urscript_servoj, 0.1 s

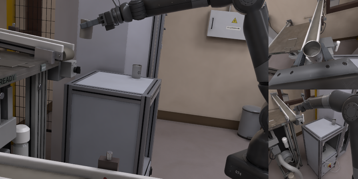R joints 64 19 6 87 64 19 107, 500 -618 1234, 72 -58 -38, -62 -78 2, 51. Camera 1055 442 1288, -60 -76 -24, -80 60 10
servoj([1.1160, 0.3263, 0.1030, 1.5109, 1.1115, 0.3380, 1.8659])
rq_move(138)

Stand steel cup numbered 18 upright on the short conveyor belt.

servoj([1.0578, 0.3952, 0.0684, 1.4063, 1.0507, 0.3489, 1.9450])
rq_move(156)
